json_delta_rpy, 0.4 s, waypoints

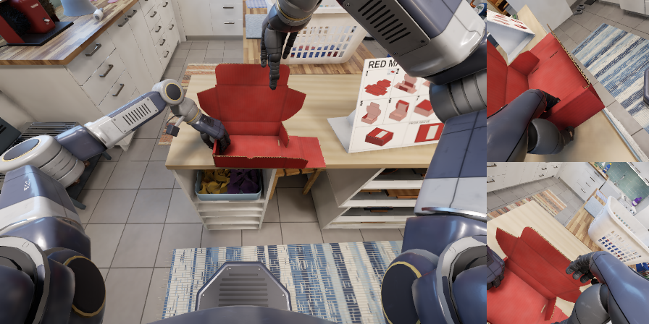R 513 -60 1210, -1 0 -100, 100 7 -1, 78, tips 15 0 124, 21 94 126, 4 93 125, -12 94 122, -27 92 108. L 527 105 919, 0 6 -100, 3 100 6, 4, tips 16 -51 121, 21 -70 125, 5 -70 123, -12 -70 121, -28 -88 110. Base. Head 0 54. Camera 106 0 1424, 58 0 -81, 0 -100 0

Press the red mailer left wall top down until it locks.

{"right": {"position": {"x": 89.6, "y": -1.7, "z": 13.5}, "rotation": {"roll": 0.0, "pitch": -0.3, "yaw": -5.5}, "thumb": {"thumb_x": 0.1, "thumb_y": -0.1, "thumb_z": 0.0}, "middle": {"middle_x": 0.1, "middle_y": -0.1, "middle_z": 0.0}, "ring": {"ring_x": 0.0, "ring_y": 0.2, "ring_z": 0.0}, "little": {"little_x": -0.2, "little_y": 1.9, "little_z": -0.8}}, "left": {"position": {"x": 0.0, "y": 0.5, "z": -4.4}, "rotation": {"roll": 0.4, "pitch": 0.0, "yaw": 0.0}, "grip": 0.00, "thumb": {"thumb_x": 3.0, "thumb_y": -21.9, "thumb_z": -12.1}, "index": {"index_x": -0.7, "index_y": 17.1, "index_z": -5.1}, "middle": {"middle_x": -0.7, "middle_y": 9.0, "middle_z": -3.0}, "ring": {"ring_x": -0.1, "ring_y": 4.1, "ring_z": -1.0}, "little": {"little_x": -0.1, "little_y": 0.0, "little_z": 0.3}}, "base": {"forward": 0.1, "left": 0.1, "turn_left": 0.0}}
